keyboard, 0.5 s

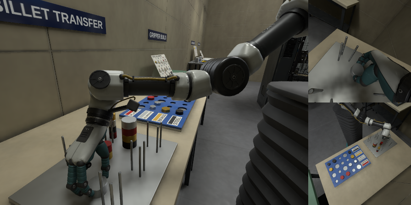R -131 313 288, 17 98 -9, -47 0 -89, 37, tips 15 20 124, 24 73 126, 5 72 125, -10 40 61, -21 40 55. Base. Camera 339, 1 34 94, 100 -3 0

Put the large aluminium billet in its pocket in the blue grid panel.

> a1 r63 w21 e4 x13 thumb -4 -26 12 index 2 14 5 middle 1 13 6 ring 0 1 -4 little -1 1 -2
